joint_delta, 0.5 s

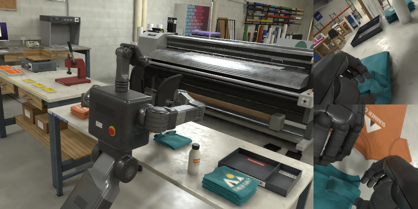R joints 86 -1 -86 56 91 -69 -29, 534 97 81, 0 -25 -97, 12 96 -24, 28, tips 15 25 124, 21 69 125, 4 68 125, -12 68 122, -27 71 109. L joints 47 60 -56 111 111 -44 -48, 405 128 75, 3 -40 -92, -25 88 -39, 28, tips 15 -25 124, 21 -68 125, 4 -69 125, -12 -69 121, -27 -71 109. Torso joints 279. Base. Camera -820 -974 778, 71 63 -31, 68 -73 6

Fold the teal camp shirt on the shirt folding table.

R490622583582556514443500t500500500i500500500m500500500r500500500l500500500 L643522444590317433825499t500500500i500500500m500500500r500500500l500500500 B500500500
